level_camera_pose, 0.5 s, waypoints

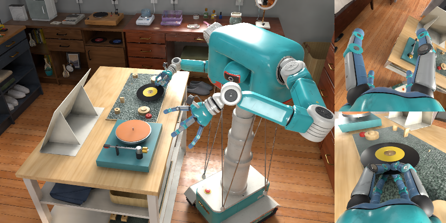R -88 981 1666, -60 30 -74, -41 67 61, 4, tips 0 -8 121, 9 0 122, 0 9 122, -9 0 123. L 22 652 810, -79 60 -7, -56 -69 46, 126, tips 0 73 123, 73 0 123, 0 -73 123, -73 0 123. Base. Camera 1026, -2 58 81, 100 3 0
R478745666440530426459567561004t500500500i500500500m500500500r500500500 L506663452421560493444431546126t500500500i500500500m500500500r500500500 B500500500

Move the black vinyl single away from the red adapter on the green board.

R478749666446551433468561573025t500490502i509500500m500510500r490500500 L505663452
